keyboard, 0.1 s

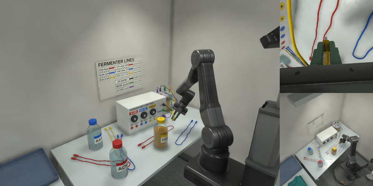R 249 644 1187, -47 88 0, 83 44 -34, 12. Base. Camera 1537, -1 33 94, 100 3 0

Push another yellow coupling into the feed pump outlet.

> a6 w1 i3 q2 j1 x12
